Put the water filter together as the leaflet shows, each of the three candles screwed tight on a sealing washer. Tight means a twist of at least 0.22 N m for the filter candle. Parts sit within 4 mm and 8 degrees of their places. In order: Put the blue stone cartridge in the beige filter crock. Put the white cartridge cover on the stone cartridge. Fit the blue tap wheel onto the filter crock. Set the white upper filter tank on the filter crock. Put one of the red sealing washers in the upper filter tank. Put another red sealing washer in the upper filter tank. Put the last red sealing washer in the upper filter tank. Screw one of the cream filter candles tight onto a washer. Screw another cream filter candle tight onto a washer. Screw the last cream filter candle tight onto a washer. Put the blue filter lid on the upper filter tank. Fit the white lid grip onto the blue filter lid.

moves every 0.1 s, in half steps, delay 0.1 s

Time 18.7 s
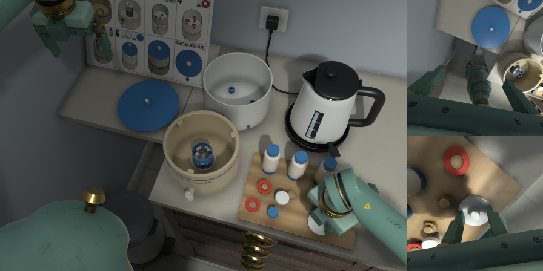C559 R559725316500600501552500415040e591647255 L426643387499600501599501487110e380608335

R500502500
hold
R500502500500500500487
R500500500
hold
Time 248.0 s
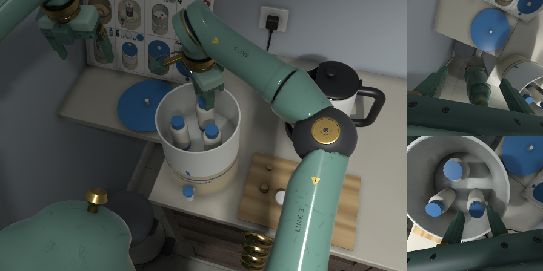C559 R491665372500600499454501589041e537615317 L428647390499600503599502487098e381612337

R559468449 L517550521508500498492
R573488440 L519550520506500499500
R574500437 L519550520508500498492
R574504437 L517552521508500498500
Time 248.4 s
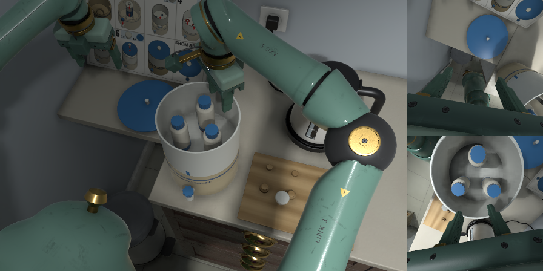C559 R502656363500600499454501589046e549610309 L431658394500600508599501487082e382619340

R572504438497498499504 L516550519508500498491
R574504437 L517550521508500498500
R573504435 L517550521508500498492
R571504436500500500500 L517548521508500498500
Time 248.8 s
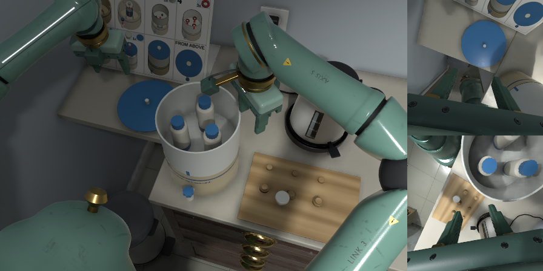C559 R517657350500600499454501589050e566611297 L435670399501599513599501487065e383626342

R569506437 L517546521508500498492
R567522441 L516548519509500500500
R558544449 L516550519507500501492
R538570468 L517552521506500499500
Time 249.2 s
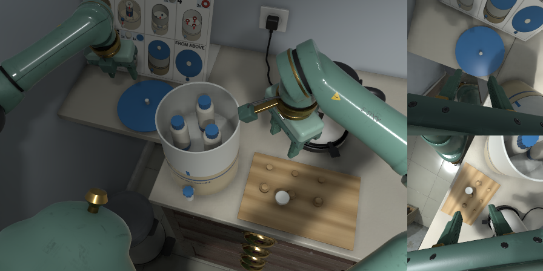C559 R532659336500600500454500589050e578616282 L439680404501598519599501488049e386633343

R518588487 L516552523508500498494
R505592497 L513552522508500498500
R501592502 L511550519506500499496
R500594500 L510552515506500499500
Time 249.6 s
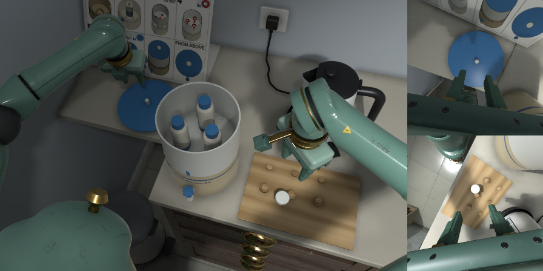C559 R537677332500600499454501589050e584625277 L442692409502597523599501488035e390640344

R499594498 L508554512
R499594498 L504554509504500498500
R500590500e501530506 L504554505
R501582497 L502552504
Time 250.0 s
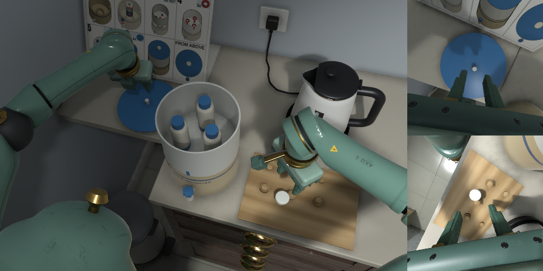C559 R537698333500600498454502589050e585634279 L444704412502597526599501488031e393647344

R503572496 L502544504500500500503
R501558497 L501532502
R498538501 L503520501502500499496
R498518501 L502510499
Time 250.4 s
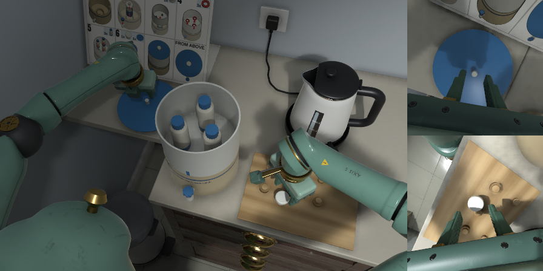C559 R538714332500600498454501589050e585640280 L444713412502597526599501488034e395652344

hold
hold
L500498500
hold
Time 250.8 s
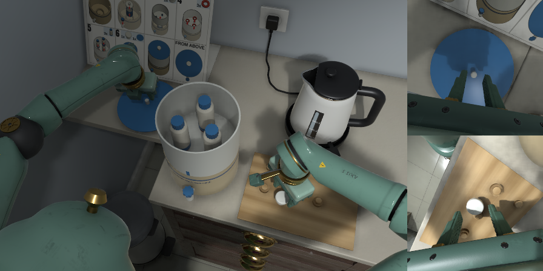C559 R538716333500600499454501589050e585641281 L445715412503596527599501487031e395653343

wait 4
L499498498
hold
hold
hold
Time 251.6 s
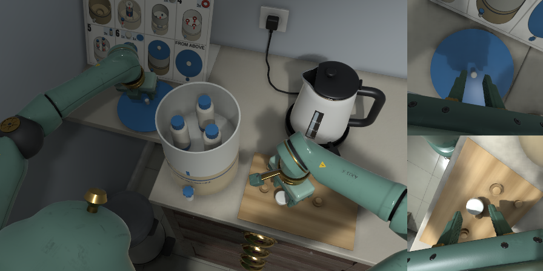C559 R538716333500600499454501589050e585641281 L445715413503596527599501487031e395652343

L500502500
L500506500
L500510500
L498510501
L498510501
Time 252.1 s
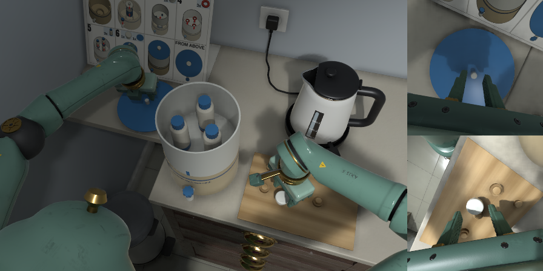C559 R538716333500600499454501589050e585641281 L445716413503596527599501487031e396653343

L500510500
L498510501
L498510501
L497510499
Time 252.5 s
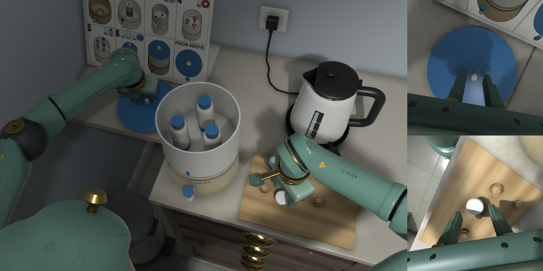C559 R538716333500600499454501589050e585641281 L445719413503596527599501488031e396655343

L499510498
L499508498
L500508500
L500506500
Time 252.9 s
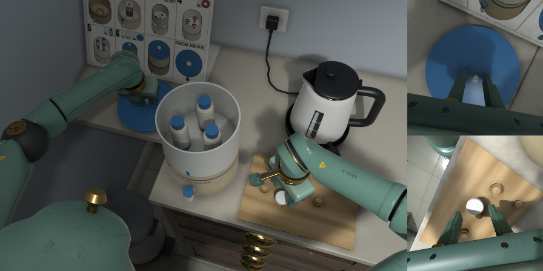C559 R538716333500600499454501589050e585641281 L444721413503596527599501487031e397656343

L500504500
hold
L499500498
hold
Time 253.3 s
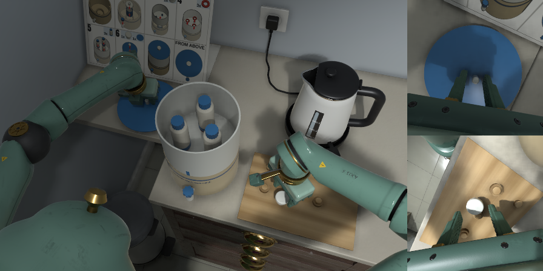C559 R538716333500600499454501589050e585641281 L444722413503596527599501488031e397656343

hold
L500498500500500500470
hold
hold
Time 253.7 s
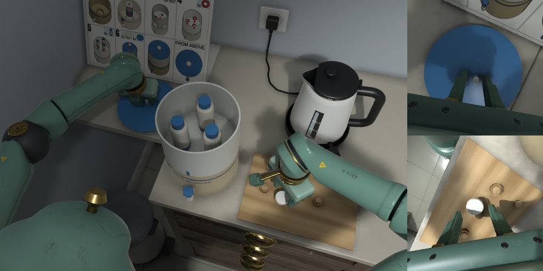C559 R538716333500600499454501589050e585641281 L444722413503596527599501488017e397657343

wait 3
L501496497
L501492497
L500488500
L498482501
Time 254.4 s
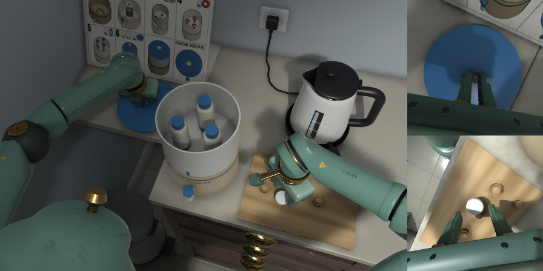C559 R538716333500600499454501589050e585641281 L444722413503596527599501487012e397656343

L499476498
L499472498
L498470496
L500472496
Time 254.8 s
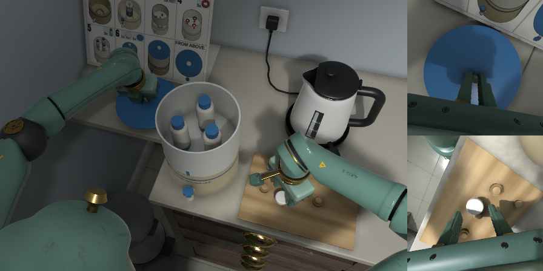C559 R538716333500600499454501589050e585641281 L444717413503596527599501487012e396654343

L500482496
hold
hold
L500498500
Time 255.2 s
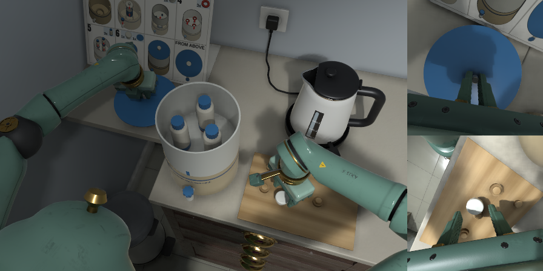C559 R538716333500600499454501589050e585641281 L444714413503596527599501487012e395652343

hold
L499496498
L501484497
L500468496
L502448495
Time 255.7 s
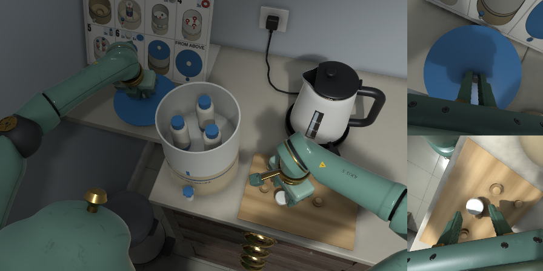C559 R538716333500600499454501589050e585641281 L444712412503596527599501488012e394652344

L502432495e493460504
L501426493
L499426494
L499428494
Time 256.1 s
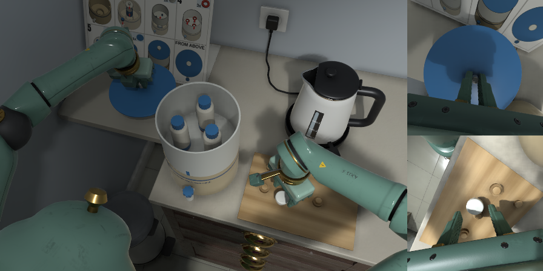C559 R538716333500600499454501589050e585641281 L445698411503596527599501488012e392644344

L496428493
L496426493
L498426492
L503428492
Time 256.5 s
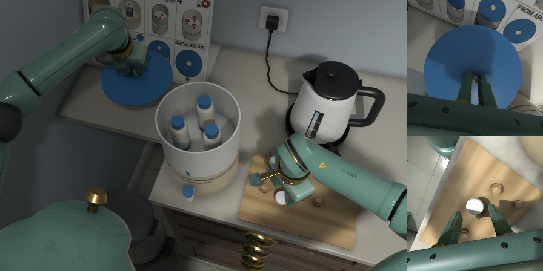C559 R538716333500600499454501589050e585641281 L444682410503596527599501487012e391637344

L504430494
L503430496
L503430496
L502430495
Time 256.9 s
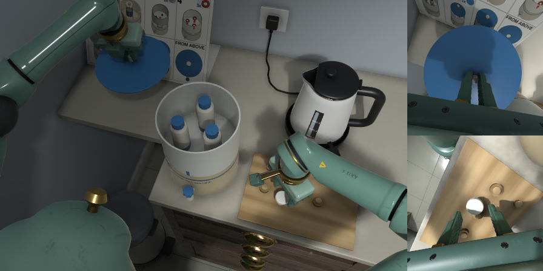C559 R538716333500600499454501589050e585641281 L445667409503596527599501487012e393629343

L502430490
L512434479
L523442469
L537460457
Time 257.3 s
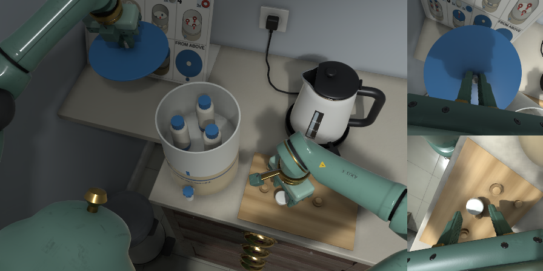C559 R538716333500600499454501589050e585641281 L447653406503596527599500488012e397621341

L547478450e509474491
L548492448
L547500446
L547500446
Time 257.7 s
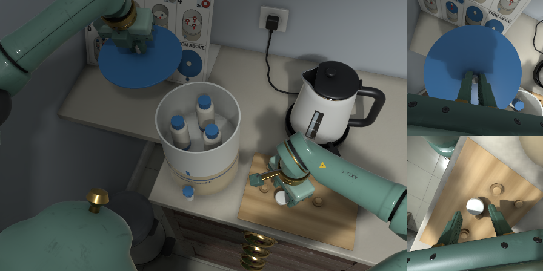C559 R538716333500600499454501589050e585642280 L456649396502596527599501488012e398616339

L547500446
L550498447
L551498446
L549500445
